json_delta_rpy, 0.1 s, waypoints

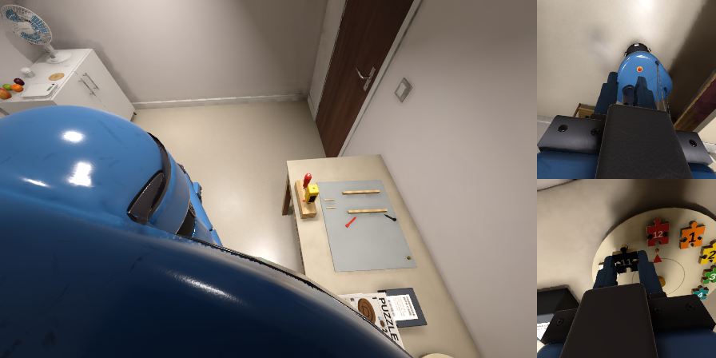R 223 -683 87, 0 0 -100, -82 -57 0, 32. L 216 469 206, 0 0 -100, 64 -77 0, 26. Base. Camera 84 33 948, 45 27 -85, 52 -86 0

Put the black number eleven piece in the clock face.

{"right": {"position": {"x": 2.5, "y": 1.6, "z": 0.5}, "rotation": {"roll": -0.2, "pitch": 0.3, "yaw": 0.9}, "grip": 0.31}, "left": {"position": {"x": 2.8, "y": 1.4, "z": -1.4}, "rotation": {"roll": -0.1, "pitch": 0.2, "yaw": 0.0}}}
